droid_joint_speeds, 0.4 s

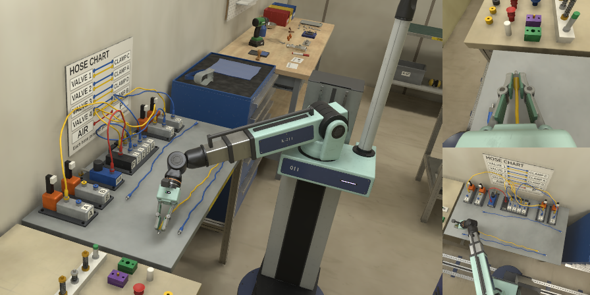R joints 54 75 62 62 54 -60 95, 559 -429 56, 78 12 -62, 15 -99 0, 11. Torso joints 706. Base. Camera 1712 34 1020, -86 -22 -46, -30 94 12

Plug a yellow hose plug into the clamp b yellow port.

[-0.03, 0.54, 0.054, 0.054, -0.69, -0.87, 0.14, 1.00, 0.000, 0.000, 0.000, 0.000]
